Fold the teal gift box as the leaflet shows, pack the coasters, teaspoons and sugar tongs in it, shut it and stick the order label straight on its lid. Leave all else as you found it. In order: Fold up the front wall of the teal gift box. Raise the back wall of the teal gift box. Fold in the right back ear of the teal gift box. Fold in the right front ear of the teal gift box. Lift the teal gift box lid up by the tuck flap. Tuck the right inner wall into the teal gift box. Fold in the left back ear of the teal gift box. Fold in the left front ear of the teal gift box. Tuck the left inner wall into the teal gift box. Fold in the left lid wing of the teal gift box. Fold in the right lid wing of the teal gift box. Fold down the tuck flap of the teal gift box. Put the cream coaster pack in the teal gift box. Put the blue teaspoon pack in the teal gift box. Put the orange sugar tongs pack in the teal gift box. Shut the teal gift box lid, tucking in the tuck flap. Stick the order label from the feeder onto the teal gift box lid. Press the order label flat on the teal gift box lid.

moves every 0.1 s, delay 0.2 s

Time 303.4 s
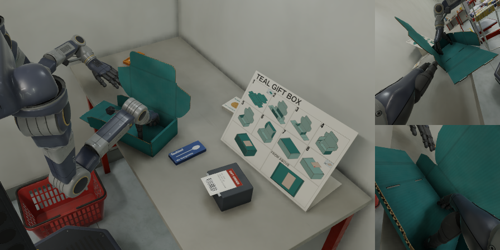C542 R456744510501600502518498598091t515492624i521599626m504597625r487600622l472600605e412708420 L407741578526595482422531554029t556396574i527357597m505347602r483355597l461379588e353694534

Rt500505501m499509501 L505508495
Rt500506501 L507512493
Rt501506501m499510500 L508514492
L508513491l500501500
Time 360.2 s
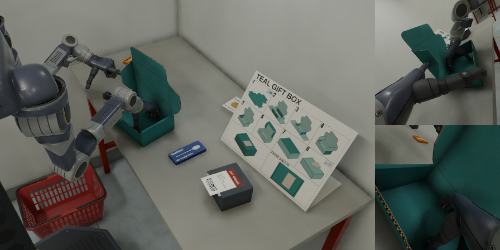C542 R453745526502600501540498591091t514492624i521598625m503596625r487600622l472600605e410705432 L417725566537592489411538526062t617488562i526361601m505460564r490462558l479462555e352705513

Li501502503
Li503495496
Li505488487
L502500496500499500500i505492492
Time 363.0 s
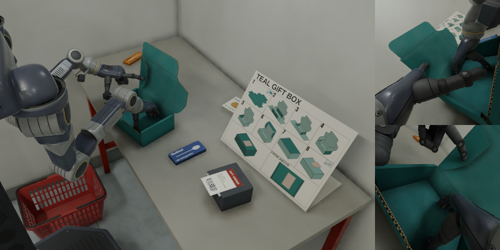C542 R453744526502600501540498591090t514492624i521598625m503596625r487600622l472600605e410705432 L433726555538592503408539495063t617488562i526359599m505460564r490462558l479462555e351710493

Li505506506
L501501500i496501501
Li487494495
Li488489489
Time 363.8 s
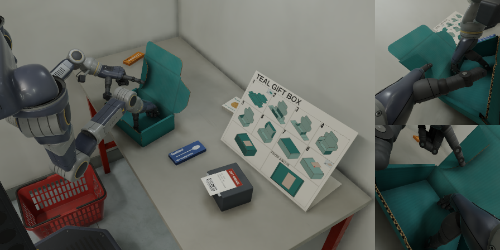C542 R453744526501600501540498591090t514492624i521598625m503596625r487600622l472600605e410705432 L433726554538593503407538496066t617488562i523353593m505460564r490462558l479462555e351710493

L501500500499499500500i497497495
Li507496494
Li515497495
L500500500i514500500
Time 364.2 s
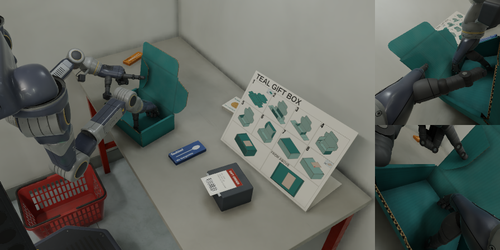C542 R453745526502600501540498591090t514492624i521598625m503596625r487600622l472600605e410705432 L433726555538592502408538495067t617488562i519351590m505460564r490462558l479462555e351710493

Li514503502
L499501499i509504504
L498501498i501507509
L496500498500501501500i488512514
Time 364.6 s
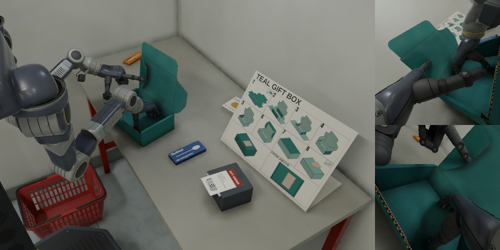C542 R453745526502600501540498591090t514492624i521598625m503596625r487600622l472600605e410705432 L433726555538592502408538495066t617488562i538354592m505460564r490462558l479462555e351710493

L493499497500502501500i485512514
L489499497i485511511
L486499495500501501500i486506504
L483498494i489497495
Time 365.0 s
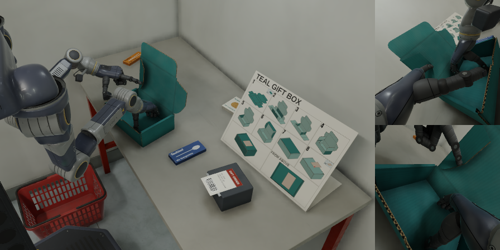C542 R453744526501600501540498591090t514492624i521598625m503596625r487600622l472600605e410705432 L429726553538593502407538497059t617488562i524366607m505460564r490462558l479462555e350710491

L481496494499501502500i495490490
L479494493499500503500i507486487
L477492492500499504500i515487486
L478492490500498505500i515490486
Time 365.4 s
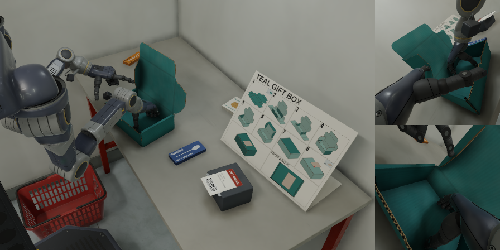C542 R453745526502600501540498591090t514492624i521598625m503596625r487600622l472600605e410705432 L421724550536593501407536498063t617488562i517359599m505460564r490462558l479462555e350710487

L480491491499497506500i509500499
L483492492499497506500i500505507
L487493494500498505500i496507510
L491494495500498504500
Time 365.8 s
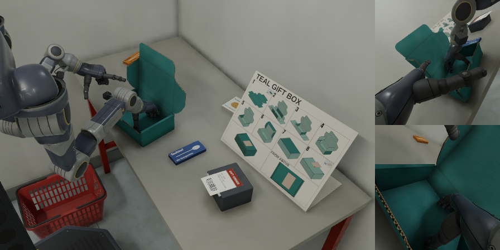C542 R453744526502600501540498591090t514492624i521598625m503596625r487600622l472600605e410705432 L411720546527596502404528493065t617488562i530355595m505460564r490462558l479462555e349710482

L495496497
L498498498i499501501
L499500499
hold
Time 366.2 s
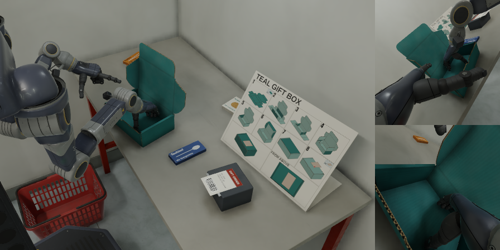C542 R453744526502600501540498591090t514492624i521598625m503596625r487600622l472600605e410705432 L408718545525597503404525492064t617488562i527358599m505460564r490462558l479462555e349710481

hold
Lt499501503i499504504m500500503r500501503l500501502
R500513496 Lt480514530i495529521m499488542r499494539l501503527
R500511496 L501500499500499501500t452521549i495531522m499440561r497452563l498481551
R499508496 L502500498t422519552i496526517m498439551r496435554l493443547
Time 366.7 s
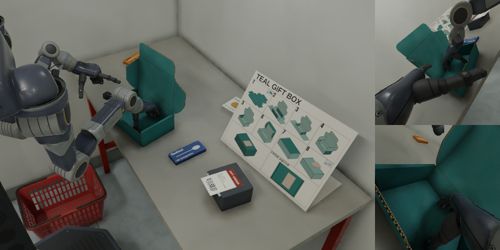C542 R453744526501600501540498591090t514492624i521598625m503596625r487600622l472600605e410705432 L408718545525597502403525492064t607497580i523374613m506460589r492465582l481467570e349710481

R499503496 L503500498t417506533i499516508l493435522
R499497496 L503500497499499501500i500513504
R500489496 L503499495499498501500t473498503i500506503
R500480496501499500500 L504499493500498502500i500503501
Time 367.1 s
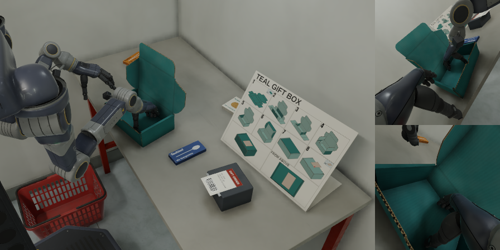C542 R453744525501600500540499592089t515495624i521598625m504599625r487600622l472600605e410705431 L410719544523597502403523490093t518508624i521399625m504401625r488401622l472402606e349710481

R499475495502499500500t500499500i500501500 L504500492501497502500t498498500i500502500
R499474494503498499500 L505500492500497502500
R500473494503497499500 L506500493500498502500t500498500
R500474494503497499500 L505499494500498502500
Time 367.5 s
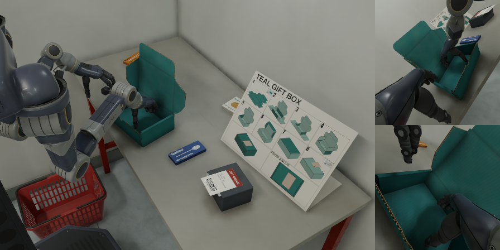C542 R453733523502600504538496592090t515494624i521599625m504599625r487600622l472600605e410705430 L412719541520598503403520486089t515506624i521401625m504401625r488401622l472401605e348710478

R500476494504497499500 L504499495500498501500
R500481494503497499500 L503500495500499501500
R500487495502498499500 L502500495500499501500
R500492497
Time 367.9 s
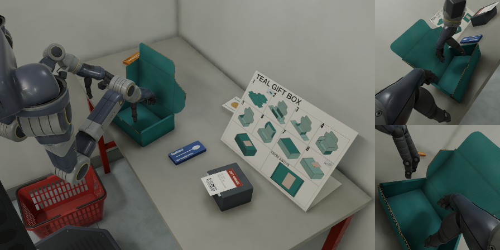C542 R453724522503600508534491594090t514494624i521599625m504599625r487600622l472600605e410706429 L413719540518598503403518484089t515505624i521401625m504401625r488401622l472401605e347709478

R500496498 L500500498
R500497499
hold
hold
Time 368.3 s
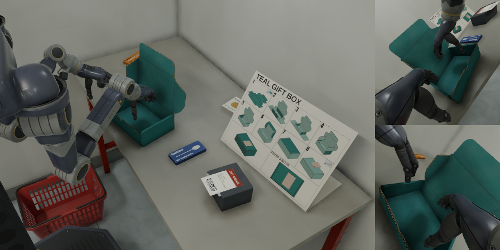C542 R453722521504600509533490594090t514494624i521599625m504599625r487600622l472600605e410706430 L414719539517598503403518483089t515506624i521401625m504401625r488401622l472401605e347709477

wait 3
R499500499 L499499499
L498498499
hold
hold
L500500498
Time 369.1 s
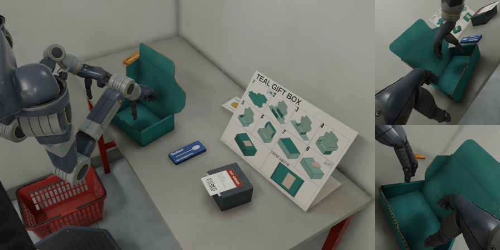C542 R453722521504600509533490594090t514494624i521599625m504599625r487600622l472600605e410706430 L413718539518598503403518483089t515506624i521401625m504401625r488401622l472401605e347709477

Rt501504500i500494500m500496500r500496500l500497502
R501500498501499500500t501512500i500486500m500488500r500488500l500490504 L501500498
R502499496t500512500i500487500r500488500 L502500498
R505498493501497500500t500511500i500487500m500488500r500488500l500493503 L504500497500499501500
R507497490501495500500t500511500i500487501m500488500r500488500l500488501 L506499495
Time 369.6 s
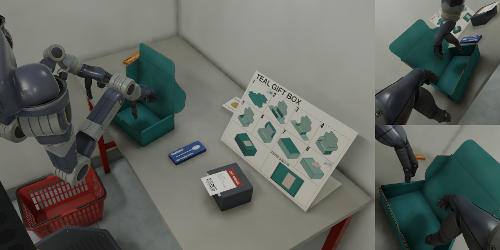C542 R453722520503599510532489594067t515505625i521586625m504588626r487588622l472591609e411706429 L414719539517598503403518483089t515506624i521401625m504401625r488401622l472401605e347709477

R513497484502494500500t500511500i500487500m500488500r500488500l500487500 L510499493500498501500
R517496480503492500500t500510500i500489500m500488500r500488500 L514500491500497502500
R519496478503490499500t500510500m500494500r500495500l500492500 L518501489500497502500
R520496476503490499500t500508500m500494500r500495500e504500498 L521501489499497502500
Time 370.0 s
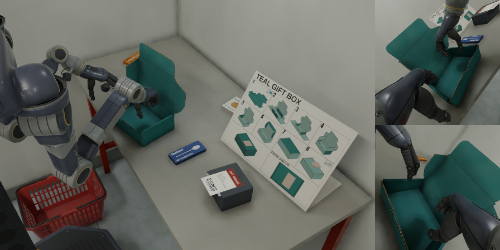C542 R460720514502599513521486597040t515518625i521571625m504573626r487574622l472577609e413707426 L419719536515599503403515480089t515506624i521401625m504401625r488401622l472401605e346709478

R520496476503490500500t501508498i500494499m500496499r500497500 L522501490499497503500
R519496476503489500500t500501500i500499500m500498500l500498500 L521501491500497503500
R520498477503489500500t500509498i500496499m500497499 L522502492500497502500
R522499478503490500500t499499500i500503500m501500500 L522504494499497502500
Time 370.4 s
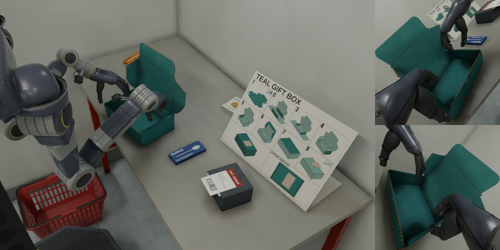C542 R467719505501598518507482598028t516525624i521566625m504569625r487570622l473572610e415707426 L427719532510599503404511476089t515506624i521401625m504401625r488401622l472401605e347710483

R524500481503490500500t500499500 L522505496499497503500
R526500485503490500500t500496501i500503501m500501500 L521505498499497503500
R528502486503489500500 L519507500499498503500
R529503486503489500500 L517510501500498503500e507499518
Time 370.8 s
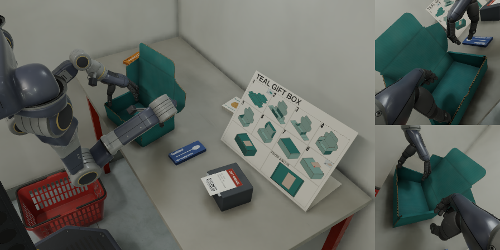C542 R479719497497597523490477597029t515525624i521569625m504569625r487570622l473572610e421705431 L438722531505600501405505471089t515506624i521401625m504401625r488401622l472401605e350710491

R529503487502490500500 L514513501500498502500
R528504490502490500500 L510515502499498502500
R526505493502491501500 L507516501
R524505495502493501500 L505517501500500501500
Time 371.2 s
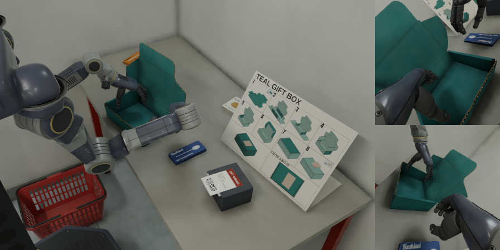C542 R492721492493596526475473593030t515525624i521569626m504569625r487570622l473572609e433701438 L444728532501600500405501468089t515506624i521401625m504401625r488401622l472401605e353709497

R522504499502495500500 L502518500
R520504502502496500500 L501517499
R519504505502498500500 L499517499500499500500
R518504508502499500500 L499517499
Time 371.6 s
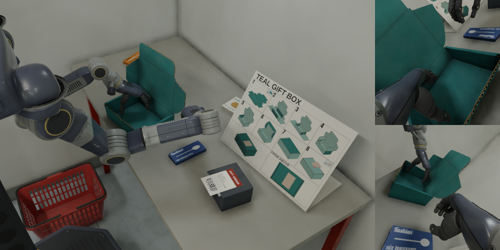C542 R501723492490595528469470590030t515525624i521569626m504569625r487570622l473572609e445695441 L445735532500600500405500468089t515506624i521401625m504401625r488401622l472401605e352709496

R517504508502499500500 L499515500
R515504507502499500500 L499513500
R511503505 L499509500
R508502504501500500500 L499506500
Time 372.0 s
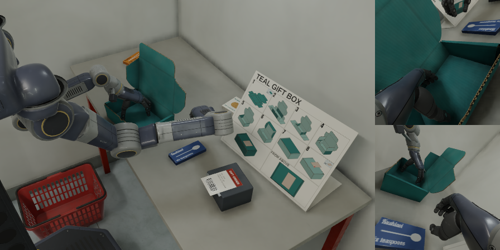C542 R508725496488594531467467589030t515525624i521569626m504569625r487570622l473572609e453690442 L445742532500600500405500468089t515506624i521401625m504401625r488401622l472401605e351710494

R504501502
R501500501 L499501499
hold
R499499500
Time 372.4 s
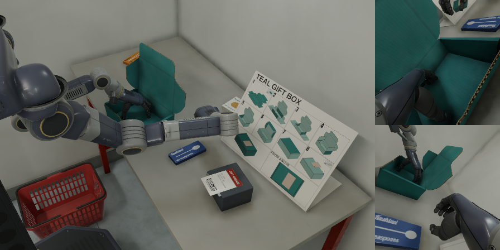C542 R511726497488594531467466588030t515525624i521569626m504569625r487570622l473572609e456688442 L445744532500600500405500468089t515506624i521401625m504401625r488401622l472401605e351710493

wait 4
Lm501499500
hold
R499499500
hold
hold
Rt517481500i500514500m500491502r499491501l499488500
Rt516472501i499519501m501483493r500483494l501484497
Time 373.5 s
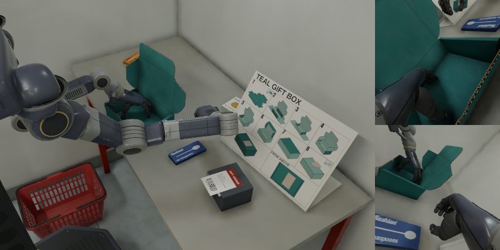C542 R511726497488594532467466588030t516524624i521569626m504569625r487570622l473571610e456688442 L445744532500600500405500467090t515505624i521401625m504400625r488401622l472401605e351710493

Rt516475500i500519500m501483492r501483494l503484497
Rt516481496i501519498m501484491r502484492l505486495
Rt518490495i503519497m500485490r502485491l505487494
Rt518494494i502519495m500486488r502486490l505487493 Lm500500501
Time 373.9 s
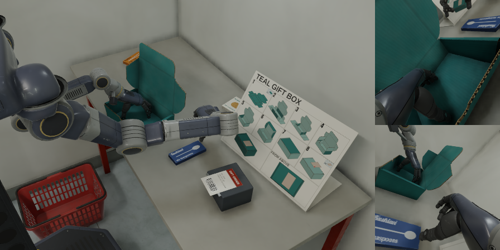C542 R511726497488594532467466588060t535496624i521591626m505550618r488551616l475553606e456688442 L445744532500600500405500467090t515505624i521401625m504400625r488401622l472401605e351710493

Rt518499494i502518494m500487488r502487489l505488492
Rt518501493i501518492m500489487r502488488l505489491
Rt516501493i502517491m500490486r501489487l505490490 L500500500
Rt515502493i501514491m500493488r501490487l505491490 Lm499500500
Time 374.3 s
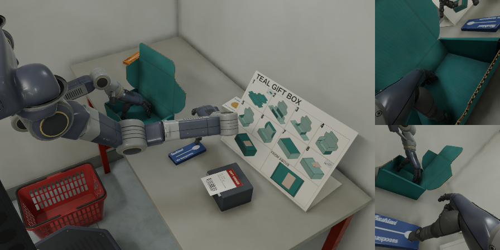C542 R511726497488594532467466588069t559491617i524616619m505533603r490533602l480537597e456688442 L445744532500600501405501467089t515505624i521401625m504401626r488401622l472401605e351710493

Rt512502494i501512491m500497491r501493488l504494491
Rt512502494i501512490m500499493r501496490l504497493
Rt513503492i501511490m500501494r500499493l503499494
Rt514503490i501508492m500501494r500500494l503500495 L499503500m500499499
